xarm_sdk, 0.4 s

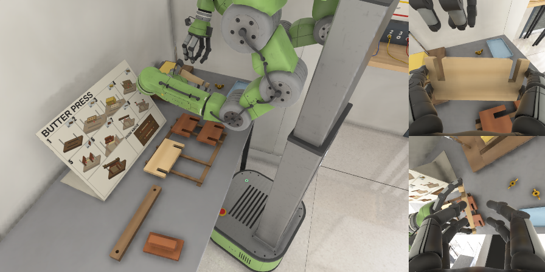R 422 -10 222, -1 39 -92, -14 -91 -38, 35, tips 18 -25 147, 18 26 147, -18 26 146, -18 -26 146. L 393 57 147, 4 -83 -55, -100 1 -8, 126, tips 18 87 138, 18 -88 138, -18 -88 138, -18 87 138. Base. Camera -200 742 819, 41 -54 -74, -79 -61 0
right.set_servo_cartesian([422.1, -9.8, 221.5, -157.3, 3.6, -7.4])
right.set_gripper_position(236)
right.move_thumb(18.4, -25.4, 146.5)
right.move_index(18.4, 25.6, 146.6)
right.move_middle(-18.4, 25.8, 146.3)
right.move_ring(-18.4, -25.7, 146.3)
left.set_servo_cartesian([393.3, 56.8, 146.5, -171.5, -56.1, -97.7])
left.set_gripper_position(850)
left.move_thumb(18.4, 86.5, 138.4)
left.move_index(18.4, -87.7, 137.5)
left.move_middle(-18.4, -87.8, 137.6)
left.move_ring(-18.4, 87.5, 137.7)
base.move(0.0, 0.0, 0.0)

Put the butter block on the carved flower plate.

right.set_servo_cartesian([402.7, -4.4, 240.9, -153.3, 0.1, 2.4])
right.set_gripper_position(241)
right.move_thumb(18.4, -25.7, 146.6)
right.move_index(18.4, 26.3, 146.2)
right.move_middle(-18.4, 26.1, 146.4)
right.move_ring(-18.4, -26.0, 146.4)
left.set_servo_cartesian([401.7, 38.7, 158.8, -179.6, -62.2, -87.6])
left.move_thumb(18.4, 66.6, 146.4)
left.move_index(18.4, -61.4, 147.5)
left.move_middle(-18.4, -61.9, 147.5)
left.move_ring(-18.4, 65.5, 146.8)
